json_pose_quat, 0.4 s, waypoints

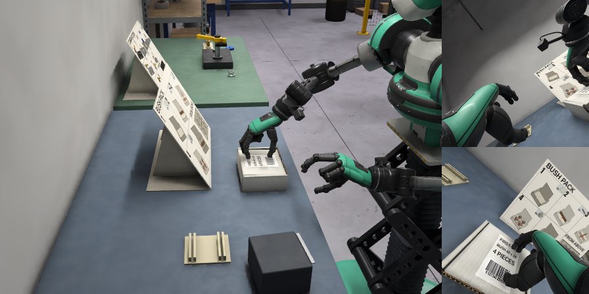R 508 -41 69, 5 0 -100, 100 -1 5, 52, tips 15 13 124, 24 80 125, 7 80 125, -10 40 67, -21 39 59. L 409 207 126, 86 -14 -50, -49 7 -87, 60, tips 15 -9 124, 24 -84 125, 6 -84 125, -10 -40 66, -22 -39 60. Base. Camera 712 1135 717, -6 -88 -47, -100 8 -1
{"right": {"position": [0.508, -0.041, 0.069], "rotation": [0.017, 0.712, 0.702, 0.018], "gripper": 0.052, "thumb": [0.015, 0.013, 0.124], "index": [0.024, 0.080, 0.125], "middle": [0.007, 0.080, 0.125], "ring": [-0.010, 0.040, 0.067], "little": [-0.021, 0.039, 0.059]}, "left": {"position": [0.409, 0.207, 0.126], "rotation": [0.324, -0.563, 0.658, -0.381], "gripper": 0.060, "thumb": [0.015, -0.009, 0.124], "index": [0.024, -0.084, 0.125], "middle": [0.006, -0.084, 0.125], "ring": [-0.010, -0.040, 0.066], "little": [-0.022, -0.039, 0.060]}, "base": [0.000, 0.000, 0.000]}

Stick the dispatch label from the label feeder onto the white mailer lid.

{"right": {"position": [0.506, -0.042, 0.065], "rotation": [0.027, 0.712, 0.702, 0.025]}, "left": {"position": [0.409, 0.206, 0.127], "index": [0.023, -0.084, 0.125], "little": [-0.021, -0.039, 0.060]}}
